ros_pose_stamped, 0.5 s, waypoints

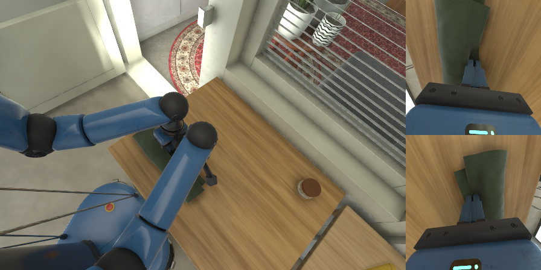R 428 -66 15, -14 0 -99, -99 0 14, 4. L 428 42 15, -13 0 -99, 99 0 -13, 4. Base. Camera 293 -200 679, 35 27 -90, 76 -65 9
right_pose: {position: {x: 0.4281, y: -0.0655, z: 0.0151}, orientation: {x: 0.706, y: -0.704, z: -0.050, w: 0.049}}
right_gripper: {position: 0.0039}
left_pose: {position: {x: 0.4277, y: 0.0418, z: 0.0149}, orientation: {x: -0.704, y: -0.707, z: 0.047, w: 0.048}}
left_gripper: {position: 0.0039}
base: {forward: 0.0000, left: 0.0000, turn_left: 0.000}

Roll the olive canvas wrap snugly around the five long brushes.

right_pose: {position: {x: 0.4234, y: -0.0653, z: 0.0177}, orientation: {x: 0.706, y: -0.704, z: -0.050, w: 0.049}}
right_gripper: {position: 0.0154}
left_pose: {position: {x: 0.4223, y: 0.0421, z: 0.0145}, orientation: {x: -0.704, y: -0.707, z: 0.047, w: 0.048}}
left_gripper: {position: 0.0151}
